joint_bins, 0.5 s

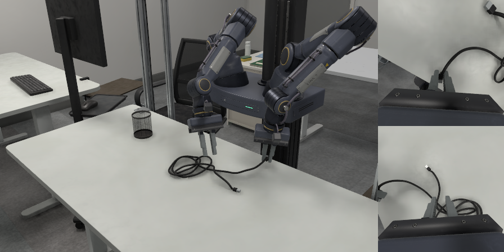R joints -59 82 -51 75 77 44 103, 538 179 85, 22 40 -89, 89 -45 1, 22. L joints 54 44 39 113 -58 44 -119, 382 302 45, -4 -17 -99, 60 -79 11, 11. Torso joints 506. Camera 1326 954 679, -61 -68 -41, -73 68 -4

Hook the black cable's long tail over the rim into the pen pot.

126 132 128 122 127 126 144 51 128 128 128 128 128 128 128 0 128
